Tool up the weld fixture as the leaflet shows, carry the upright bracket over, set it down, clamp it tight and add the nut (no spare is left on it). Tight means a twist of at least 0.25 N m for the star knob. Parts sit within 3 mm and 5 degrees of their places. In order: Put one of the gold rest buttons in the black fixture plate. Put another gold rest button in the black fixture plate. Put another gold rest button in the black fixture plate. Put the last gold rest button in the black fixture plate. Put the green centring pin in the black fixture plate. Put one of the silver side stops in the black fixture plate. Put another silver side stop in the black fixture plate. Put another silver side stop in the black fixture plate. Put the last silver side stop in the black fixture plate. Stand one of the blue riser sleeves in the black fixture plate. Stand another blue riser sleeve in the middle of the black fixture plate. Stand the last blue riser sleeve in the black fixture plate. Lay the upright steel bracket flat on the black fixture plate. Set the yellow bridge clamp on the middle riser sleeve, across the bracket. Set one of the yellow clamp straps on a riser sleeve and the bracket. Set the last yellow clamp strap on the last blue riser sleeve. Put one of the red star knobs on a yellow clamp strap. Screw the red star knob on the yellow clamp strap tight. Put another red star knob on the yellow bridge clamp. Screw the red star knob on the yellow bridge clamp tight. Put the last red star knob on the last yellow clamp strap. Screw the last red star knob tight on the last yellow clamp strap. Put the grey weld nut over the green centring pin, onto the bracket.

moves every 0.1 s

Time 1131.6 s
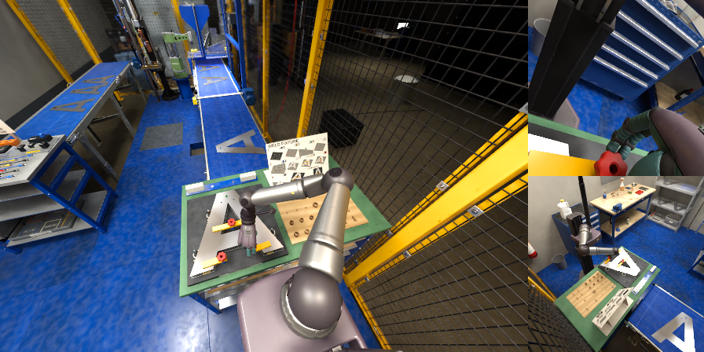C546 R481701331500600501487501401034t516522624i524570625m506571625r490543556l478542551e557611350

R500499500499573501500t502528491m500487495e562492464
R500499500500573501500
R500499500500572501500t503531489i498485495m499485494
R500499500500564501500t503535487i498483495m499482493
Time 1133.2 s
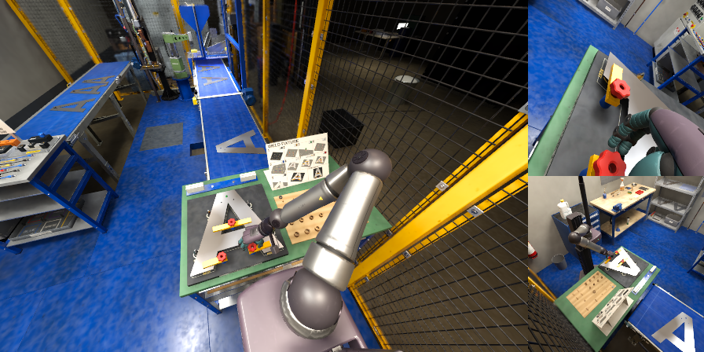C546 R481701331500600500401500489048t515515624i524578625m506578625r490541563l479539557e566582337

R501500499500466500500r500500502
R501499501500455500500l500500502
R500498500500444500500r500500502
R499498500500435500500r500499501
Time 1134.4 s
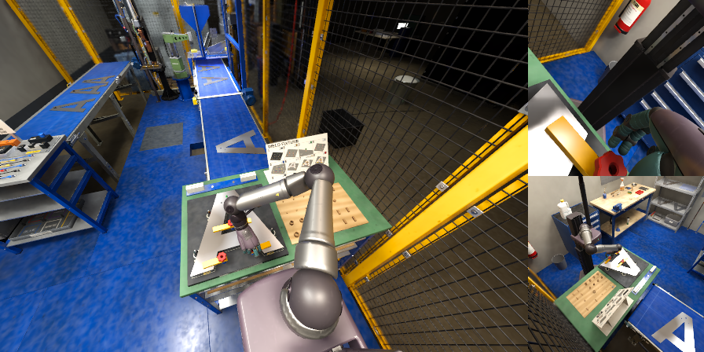C546 R481701331498600500565501424048t515515624i524578625m506578625r490540566l478539559e542612355

R500499500501426498500
R500499500501426499500e448486503
R500499499501426499500
R500499499501426499500e466482499
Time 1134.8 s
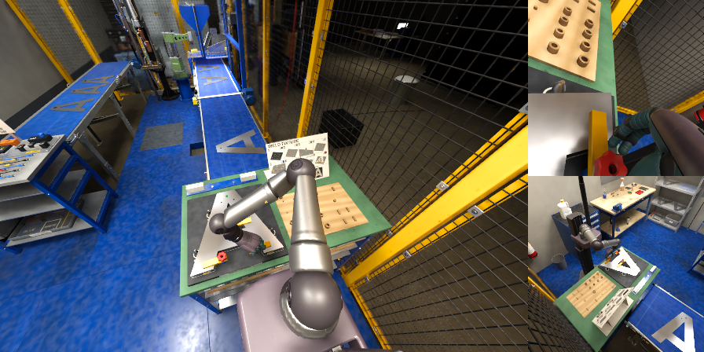C546 R481701331499600500600501497048t515515624i524578625m506578625r490540566l478539559e526607357

R500499499501426499500
R500499499501426500500
R500499499501426500500e488472494
R501499499501427500500
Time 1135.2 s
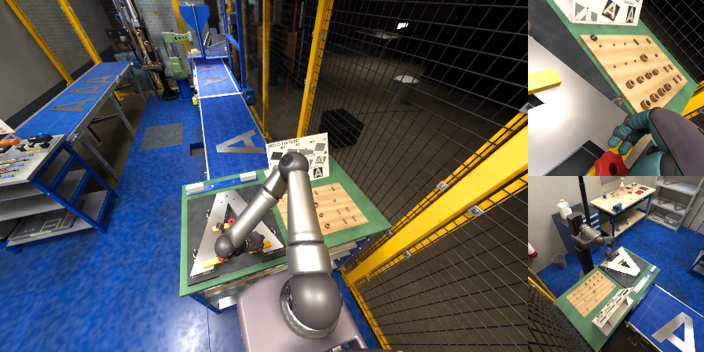C546 R481700332499600500569500572048t515515624i524578625m506578625r490540566l478539559e519599356

R501499498501427500500e506468491
R501499498501427500500
R501499498500426500500e529460485
R501498498500426500500
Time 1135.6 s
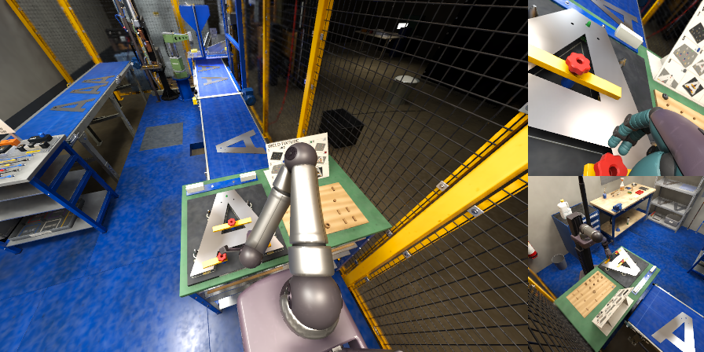C546 R481701332499600500504500600048t515515624i524578625m506578625r490540566l478539559e522588353

R501498497500426500500e548456476
R502498497501426500500
R503499497501426500500
R504500497500427500500e564481473
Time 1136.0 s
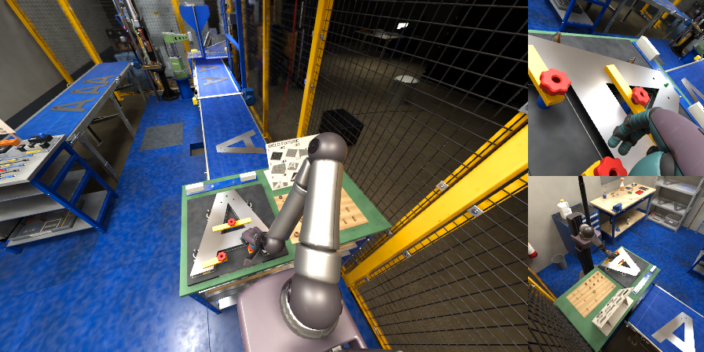C546 R479700332499600500429499570048t516515624i524578625m506578625r490540566l478539559e537574345

R506500498500428499500t499501500e576503476
R507501499500428499500t499502500
R508501502501429499500
R507500504501430499500t498502500
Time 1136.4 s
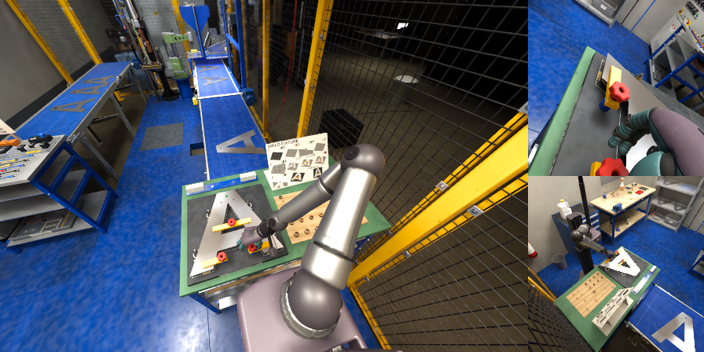C546 R479701330500600500401500485048t516515624i524578625m506578625r490540566l478539559e560579339

R506499506501430500500
R504499505500429500500t499502500
R502498503499428500500t500501500
R500498501499432500500
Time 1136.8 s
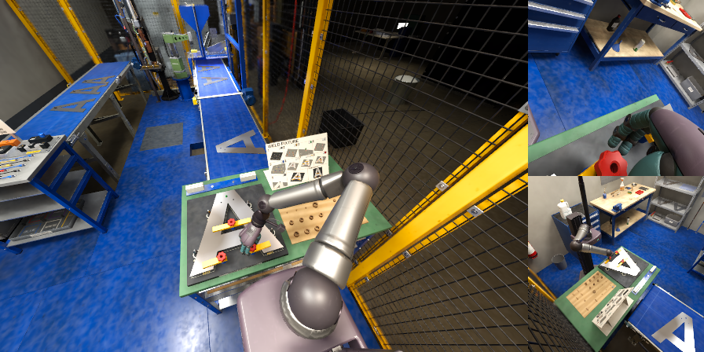C546 R481701331499600501442501419046t514517624i524578625m506578625r490540566l478539559e568599342

R499499500499452499500t501508499i499496500m500496499r500500499l500500499
R499499499499474499500t501501500i500500501m500499500r500500501l501500500
Rt501510499i499495500m500495499r500500499l501500499
Rt500498500i500499500m500499500r500500501l500500501
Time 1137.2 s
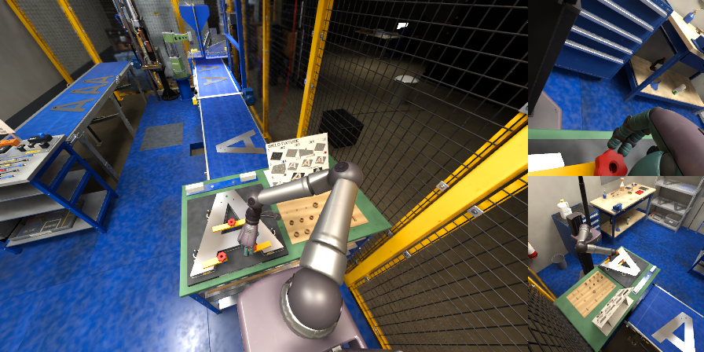C546 R481701332500600501471501404038t515521624i523574625m506574625r490540565l479539559e560603348

R501500499
Rt500498500i500495500m500496500
Ri500495500
Rt500499500i500495500m500496500
Rt501509499i500496499m500497499r500500499l501500499
Rt502525494i499489497m500490497r500500497l501500498
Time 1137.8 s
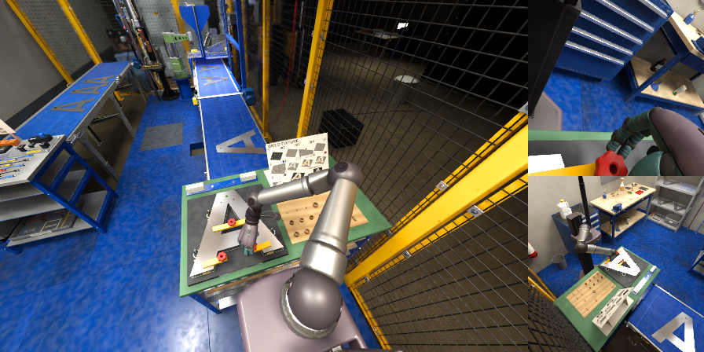C546 R481701331500600500471500404037t515519624i524571626m506572625r490540566l479539560e559603348

Rt504539486i498482494m499483493l501500497
Rt504539485i498480493m499481492r500500497
R500499499t505539485i497478493m500480492r500500497l500500497
Rt505539485r500500497
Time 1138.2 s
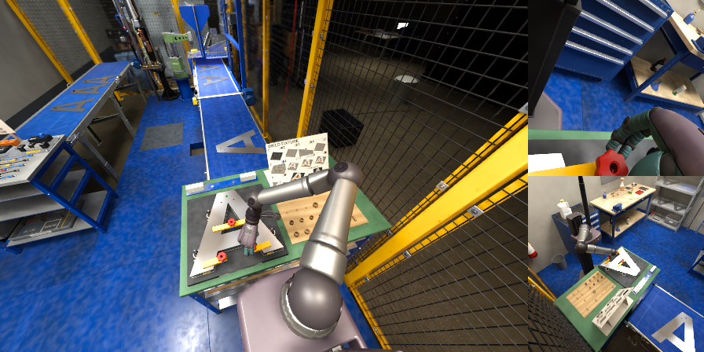C546 R481701332500600500471500404033t514523624i524571625m506571624r490540562l479539556e559603348

Rr500500497l500500498
Rr500500497l500501498
hold
Rr500501498l500501498
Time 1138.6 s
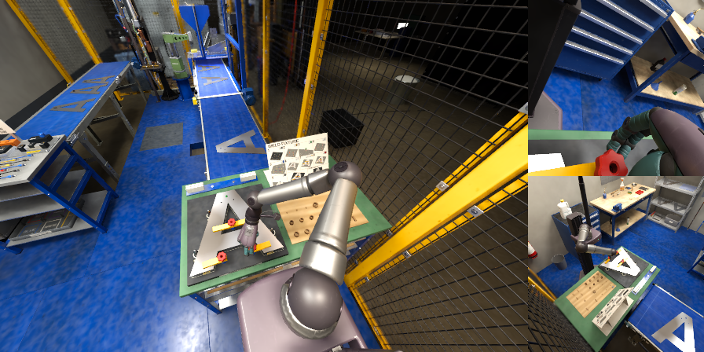C546 R481701331500600501471501404033t515522624i524571625m507571624r490540559l479540553e559603348

R501499499500514500500
R501499499500537501500
R501499499500557501500r499501499l500501499
R501499500500568501500
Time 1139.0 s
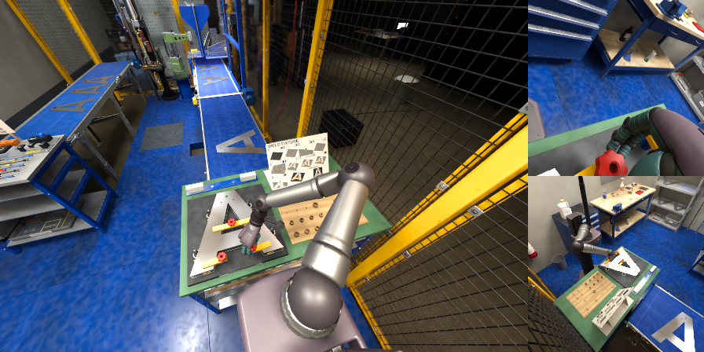C546 R481701331500600501443501418033t514522624i524571625m507571624r490541558l478541552e566600344

R500499500499571501500
R500499499499570501500t506540484r500501499l500500499
R499499499499569501500
R499499499500568501500e429436505
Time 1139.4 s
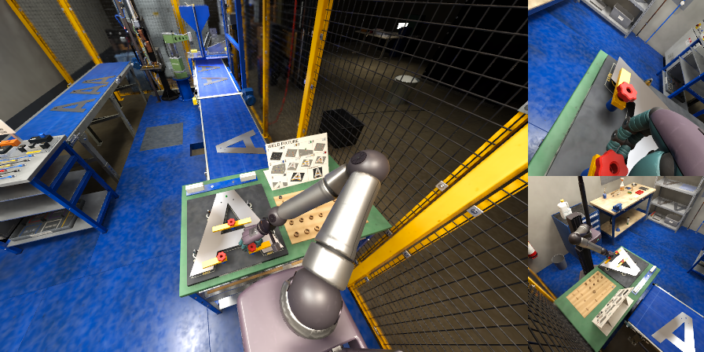C546 R480701331500600499400500492033t514522624i523570625m507570624r490542556l478542551e565584338

R499498499500568501500
R500498500501570501500
R501499501502572499500i498482494m499483493r500501499
R502499501502573498500t508541484i498483495m499483494
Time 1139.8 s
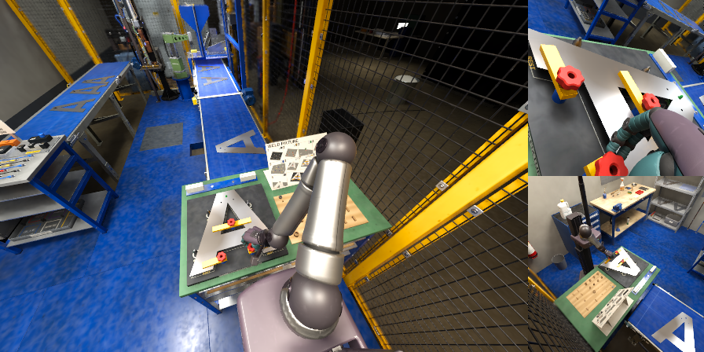C546 R479701332498600498425500566033t513521624i524569625m507569624r490543556l478542551e541573343

R502499501501573498500t509540485m499484494e439531526
R502499500501573498500
R502499499501573498500t507538486i498484495m499485494e454543522
R502499499501574498500t506537486
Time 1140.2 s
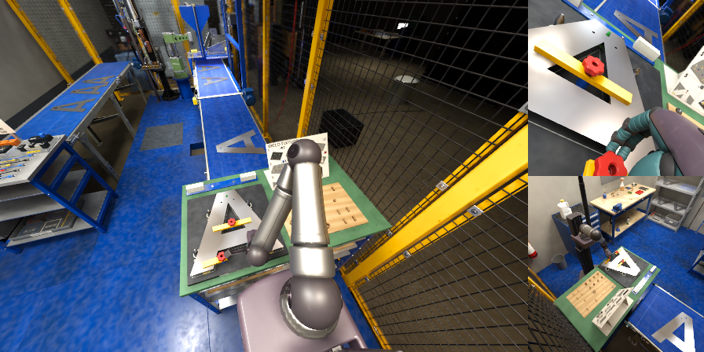C546 R481701332498600499487501599034t515521624i524569625m506569625r490543556l478542551e524583351

R501499498501574498500t505537487m499486495
R501499498500574499500e483539511
R500499498500574499500
R500499498499574500500
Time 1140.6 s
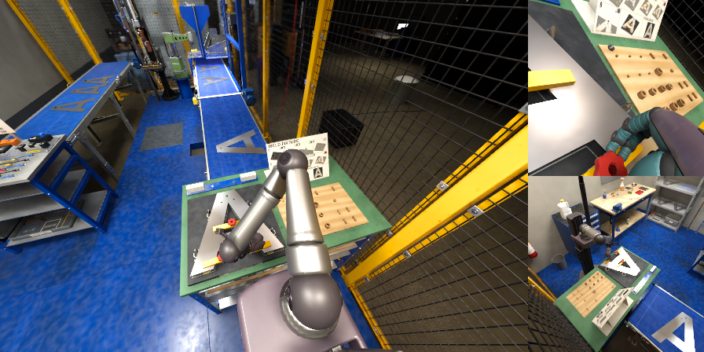C546 R481701332499600501572500569034t516521624i524569625m505569625r490543556l478542551e517596355

R500499498499574500500e510528506
R500499498499574500500
R500499499499574500500e527524504
R500499499499574500500
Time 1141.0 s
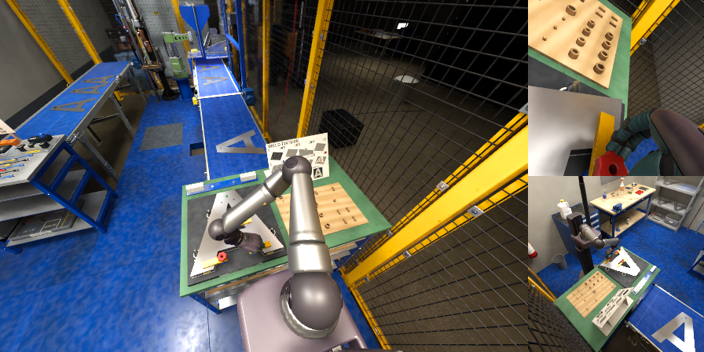C546 R481701332500600501600500494034t516521624i524570625m505569625r490543556l478542551e522604357

R500499499499575500500e542519500
R500499499500575500500
R500499499500575500500e556514493
R500499500499574501500
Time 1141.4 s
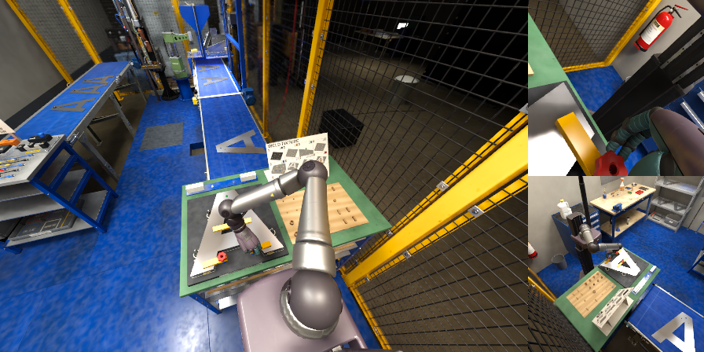C546 R481701331500600501562501422033t515521624i524570625m505569625r490543556l478542551e536608356

R500499500499574501500
R500498500499575501500
R500498500500575501500t504536487e570501472
R500498500500575501500
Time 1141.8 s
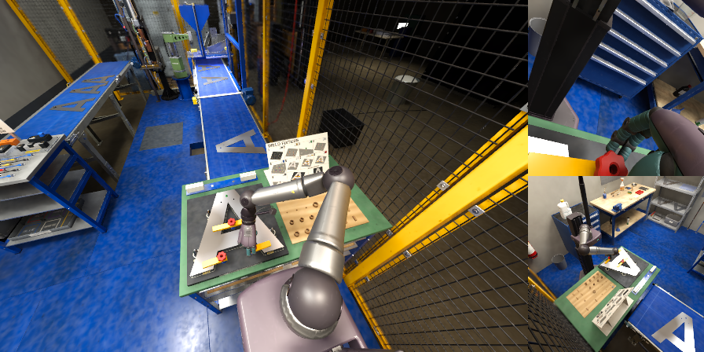C546 R481700331501600501484501401033t515521624i524570625m505570625r490543556l478542551e557610350

R500499500500575501500
R500499500500575502500
R500498501500572502500t505536487i498482495m501484494
R500498501500565502500
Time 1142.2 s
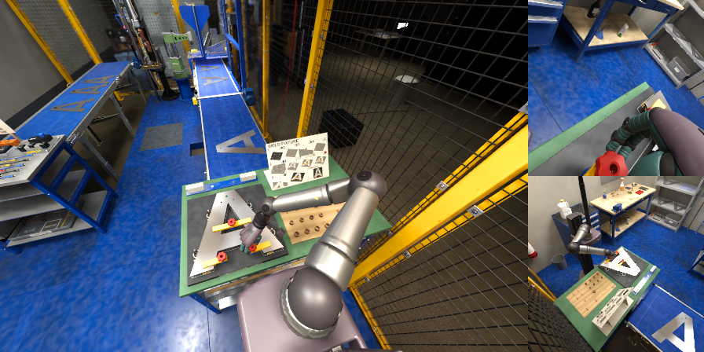C546 R481701331501600500417501444033t514522624i524570625m506571625r490543556l478542551e574605339

R500499500500557502500
R500499500500548502500t504526492i498487496m499487495
R501498500500533502500t501508499i499496499m499496499
R501498500501518501500t500498500i500501500m500501500
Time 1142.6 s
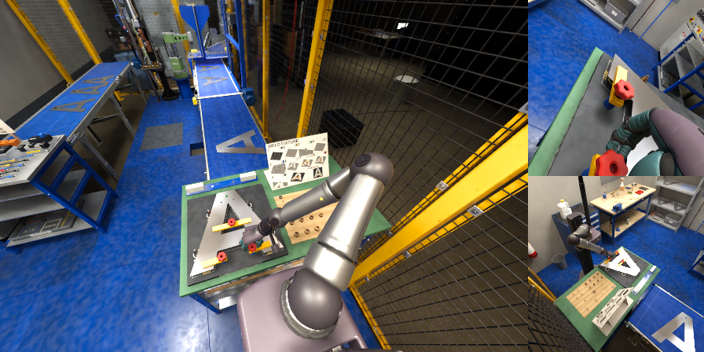C546 R481701331500600499401500488035t513522624i524571625m506572625r490543556l478542551e568585337

Rt500496500i500503500m500503500
Rt501494500i500505500m500504500r500500501
Rt501493500i499507500m500507500r500499502l500499501
Rt501496500i499505500m500504500r500498506l501498505
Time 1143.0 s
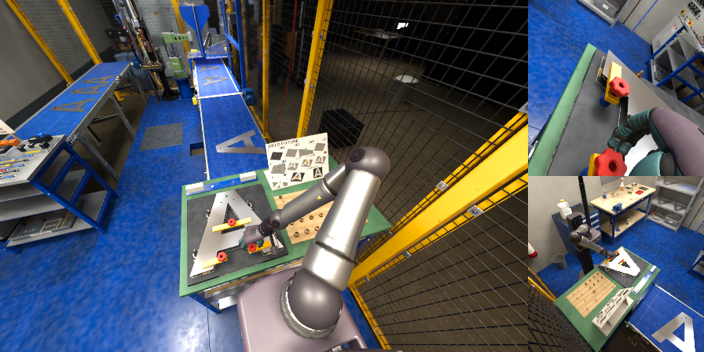C546 R481701332500600500400500494049t514515624i524578625m506578626r490542557l478541551e563580338

Rt501499500i500501500m500501500r500499504
R499499499500496500500t501501500i500499500r500499506l501498504
R500500499500484500500r500499505l500499504e533535495
R500500500500470500500l500500504e542553495
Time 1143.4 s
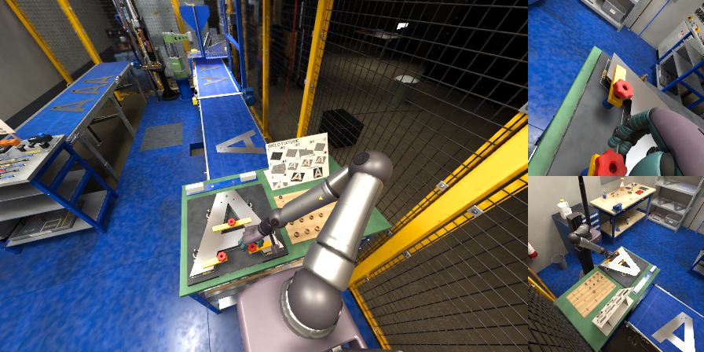C546 R481701331501600500401501485048t515515624i524578625m506578625r490540564l478538558e567584337

R501499500500458500500
R500498500500446501500r500500501
R499498499500436501500
R499498499499430500500
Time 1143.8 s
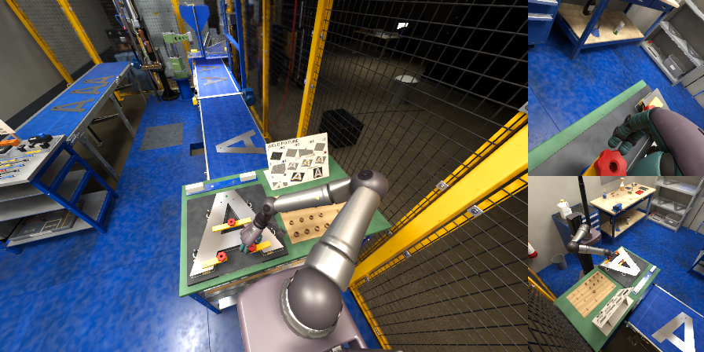C546 R481701332500600501428501431048t515515624i524578625m506578625r490540566l478539560e574603339

R499499499499427500500
R499499499499427499500
R500499499500426499500
R500499499500426499500
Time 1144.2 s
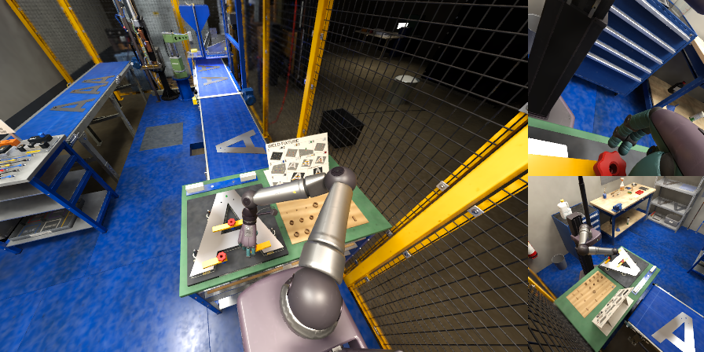C546 R481701331499600500502500400048t515515624i524578625m506578625r490540566l478539560e558610349

R500499499501426499500
R500499499501426499500
R500499500501426499500e438492512
R500499500501426499500
